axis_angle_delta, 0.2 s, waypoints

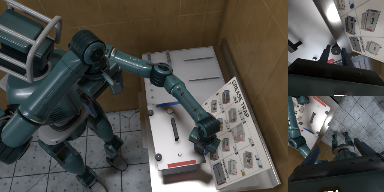R 351 29 562, 0 0 -100, 0 -100 0, 110. L 617 212 162, 0 -1 -100, 100 5 0, 35. Base. Camera 706 -197 1144, -38 42 -83, 80 59 -7

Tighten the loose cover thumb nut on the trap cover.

right position: 0.0 0.0 0.0
left position: 0.0 0.0 0.0; rotation: 0.00 0.00 1.00 26.6
base: 0.0 0.0 0.0
